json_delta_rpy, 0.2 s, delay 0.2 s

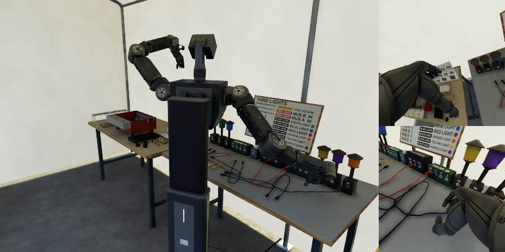R 133 -571 901, 13 48 -87, 97 -24 1, 15, tips 14 20 91, 14 59 91, 5 37 63, -8 34 56, -18 33 50. L 479 305 1465, 0 0 -100, -100 0 0, 81, tips 13 10 103, 18 -89 104, 3 -90 105, -11 -90 102, -24 -88 86. Base. Camera -1211 -461 1570, 89 37 -28, 38 -92 0

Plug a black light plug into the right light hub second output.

{"right": {"position": {"x": -3.3, "y": 9.9, "z": -0.5}, "rotation": {"roll": -0.1, "pitch": 0.2, "yaw": 6.6}}}
